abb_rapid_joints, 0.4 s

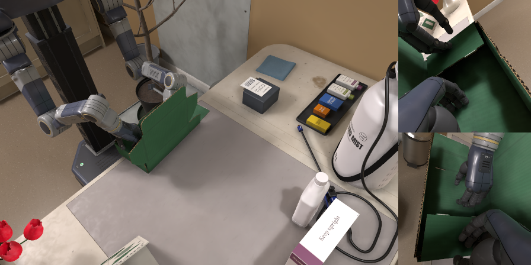R joints 4 39 -19 83 29 -104 -40, 499 -95 842, -12 -26 -96, 42 86 -28, 22, tips 15 29 124, 21 68 126, 4 64 125, -13 65 121, -28 67 109. L joints -6 29 1 74 34 -89 -66, 511 59 768, 1 0 -100, -27 96 0, 47, tips 16 -16 124, 21 -77 126, 4 -78 125, -12 -79 122, -28 -80 109. Torso joints 536. Base. Camera 1198 -370 1719, -48 43 -76, 72 69 -6
T_ROB_R: MoveAbsJ [4.2,38.5,-19.5,83.1,28.6,-104.0,-40.4], vmax, fine, tool0;
T_ROB_R: g_MoveTo 21.9;
T_ROB_R: Set_thumb [15.2,29.2,124.2];
T_ROB_R: Set_index [21.1,67.7,125.6];
T_ROB_R: Set_middle [4.2,64.4,125.1];
T_ROB_R: Set_ring [-12.7,65.3,121.4];
T_ROB_R: Set_little [-27.6,67.1,109.1];
T_ROB_L: MoveAbsJ [-6.0,29.2,1.1,74.4,33.8,-88.8,-65.9], vmax, fine, tool0;
T_ROB_L: g_MoveTo 46.9;
T_ROB_L: Set_thumb [15.6,-15.6,124.3];
T_ROB_L: Set_index [20.9,-76.8,125.5];
T_ROB_L: Set_middle [4.2,-78.3,125.5];
T_ROB_L: Set_ring [-12.5,-78.7,121.9];
T_ROB_L: Set_little [-27.6,-80.3,109.0];
Set_torso [535.6];
Set_base [0.0,0.0,0.0];

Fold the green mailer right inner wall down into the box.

T_ROB_R: MoveAbsJ [5.3,41.8,-20.8,76.7,35.3,-105.2,-57.1], vmax, fine, tool0;
T_ROB_R: g_MoveTo 24.5;
T_ROB_R: Set_thumb [15.3,28.6,124.5];
T_ROB_R: Set_index [21.4,68.1,126.7];
T_ROB_R: Set_middle [3.7,68.8,126.7];
T_ROB_R: Set_ring [-12.7,65.8,121.4];
T_ROB_R: Set_little [-27.5,67.5,109.1];
T_ROB_L: MoveAbsJ [-6.1,29.1,0.8,73.5,32.8,-88.3,-65.7], vmax, fine, tool0;
T_ROB_L: g_MoveTo 50.0;
T_ROB_L: Set_thumb [14.7,-15.6,124.3];
T_ROB_L: Set_index [20.9,-83.3,126.4];
T_ROB_L: Set_middle [4.1,-78.6,126.1];
T_ROB_L: Set_ring [-12.5,-78.6,121.9];
T_ROB_L: Set_little [-27.8,-80.2,108.7];
